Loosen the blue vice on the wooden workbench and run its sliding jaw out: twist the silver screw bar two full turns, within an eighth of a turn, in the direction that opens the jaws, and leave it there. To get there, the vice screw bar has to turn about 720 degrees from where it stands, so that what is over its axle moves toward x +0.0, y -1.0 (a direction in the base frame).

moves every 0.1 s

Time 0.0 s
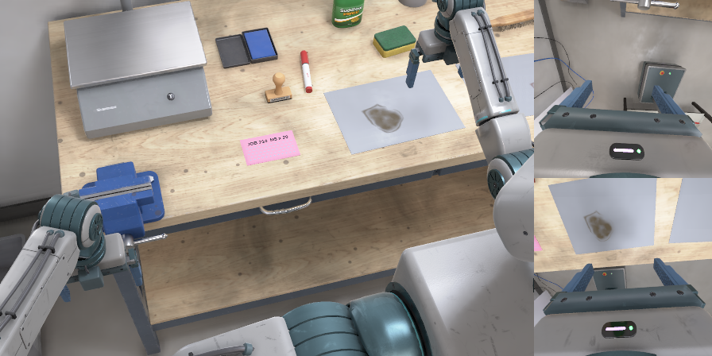C555 R591753493500600500597500525110e613730411 L431752369500600500597500525110e417678281

R501499499 L501498498
L501499498
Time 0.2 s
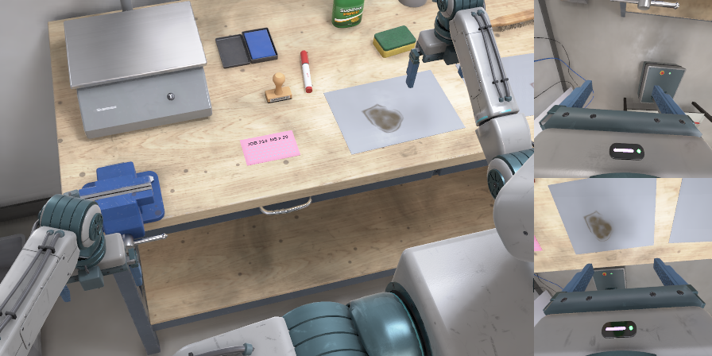C555 R591753494500600500597500525110e613730411 L431752369500600500597500525110e417678281

L502502502503500499500
L504507507506501498500
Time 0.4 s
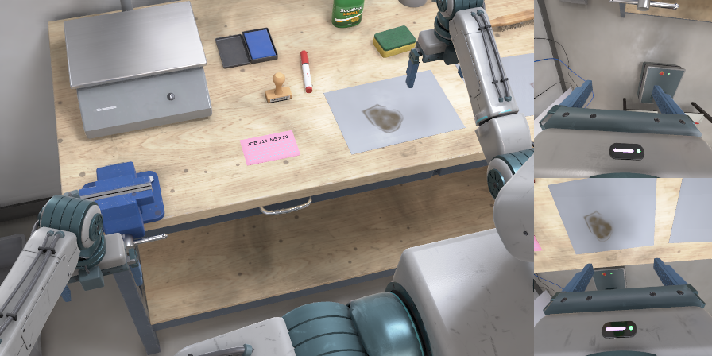C555 R591753493500600500597500525110e613730411 L431752370500600502597499525110e417679281

L506514514511502497500
L509520522516503495500
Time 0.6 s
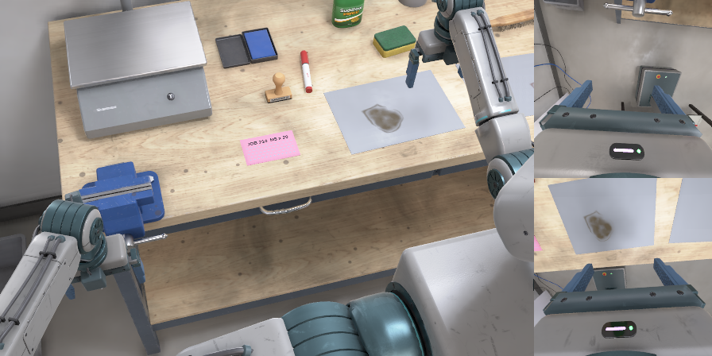C555 R591753494500600500597500525110e613730411 L432755373502600508597496523110e418681281

L511526529521503495500
L513529536526503494500
